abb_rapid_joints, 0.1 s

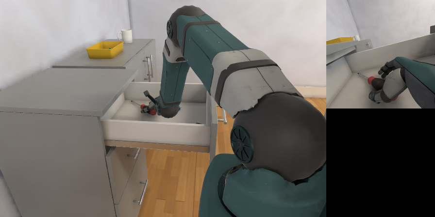R joints 65 67 87 -40 65, 404 -650 23, 77 -35 -54, -37 -93 7, 53, tips 15 12 124, 21 82 125, 4 79 125. Torso joints 480. Camera 160 277 492, 16 -88 -45, -99 -16 -4
MoveAbsJ [65.0,66.9,86.5,-40.4,65.4], vmax, fine, tool0;
g_MoveTo 53.4;
Set_thumb [14.9,12.2,124.0];
Set_index [21.0,81.6,125.4];
Set_middle [4.2,79.5,125.4];
Set_torso [480.0];

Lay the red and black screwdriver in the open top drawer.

MoveAbsJ [65.0,61.3,89.6,-36.7,65.8], vmax, fine, tool0;
g_MoveTo 51.5;
Set_thumb [14.8,12.4,124.0];
Set_index [21.0,80.7,125.4];
Set_middle [4.2,78.6,125.5];
